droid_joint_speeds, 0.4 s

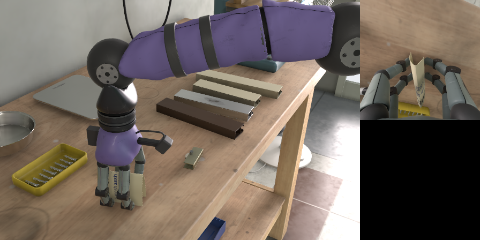R joints 62 72 -2 34 2 75 -82, 375 -615 895, 0 0 -100, 95 32 0, 23, tips 18 -23 147, 18 16 147, -18 17 147, -18 -18 147. Torso joints 569. Camera 814 -235 1390, -74 -44 -51, -52 85 1

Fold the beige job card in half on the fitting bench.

[-0.01, -0.01, -0.01, 0.01, -0.01, 0.00, 0.02, 0.44, 0.000, -0.012, 0.001, 0.000, 0.037, -0.006, 0.000, 0.029, -0.002, 0.000, -0.016, -0.001, 0.000]
